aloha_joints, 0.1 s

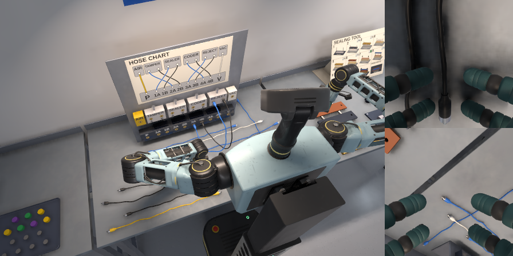R joints 79 110 -77 119 100 -84 -131, 332 -458 221, 10 12 -99, -77 64 0, 40, tips 19 -28 112, 19 28 113, -19 28 112, -19 -28 113. L joints 65 56 -107 128 54 -72 -97, 296 181 -4, -1 2 -100, 100 5 -1, 26, tips 19 20 108, 19 -21 108, -19 -21 109, -19 20 108. Torso joints 788. Base. Camera -235 347 1115, 58 -16 -80, -31 -95 -4
[1.136, 0.983, -1.872, 2.227, 0.946, -1.251, -1.697, 0.23, 0.019, 0.020, 0.108, 0.019, -0.021, 0.108, -0.019, -0.021, 0.109, -0.019, 0.020, 0.108, 1.374, 1.921, -1.341, 2.070, 1.754, -1.463, -2.292, 0.36, 0.019, -0.028, 0.112, 0.019, 0.028, 0.113, -0.019, 0.028, 0.112, -0.019, -0.028, 0.113, 0.788, 0.000, 0.000, 0.000]

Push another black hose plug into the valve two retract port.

[1.122, 0.974, -1.878, 2.210, 0.929, -1.237, -1.695, 0.24, 0.019, 0.021, 0.109, 0.019, -0.021, 0.109, -0.019, -0.021, 0.109, -0.019, 0.021, 0.109, 1.374, 1.920, -1.341, 2.070, 1.753, -1.464, -2.292, 0.36, 0.019, -0.028, 0.112, 0.019, 0.028, 0.113, -0.019, 0.028, 0.112, -0.019, -0.028, 0.112, 0.788, 0.000, 0.000, 0.000]
